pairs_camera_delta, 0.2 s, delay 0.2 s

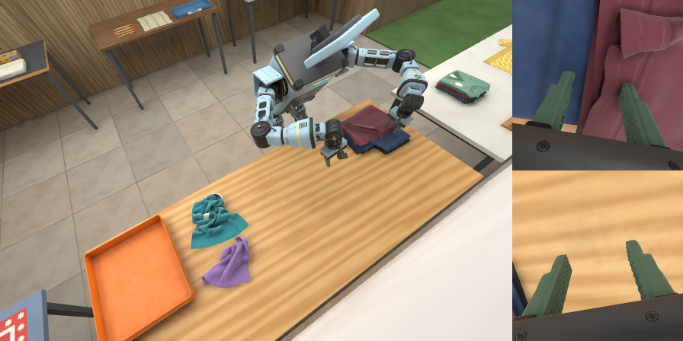R 371 -48 1117, 26 55 79, -83 55 -11, 55. L 761 -240 1321, 0 45 89, -61 -71 36, 46. Base. Camera 1874, -8 -56 -82

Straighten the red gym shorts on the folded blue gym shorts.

R: position x=+0 y=+0 z=+0 | L: position x=+1 y=+7 z=+8 rotation rx=+2.4 ry=-1.3 rz=+0.6 | base forward=+0 left=+0 turn_left=+0.0
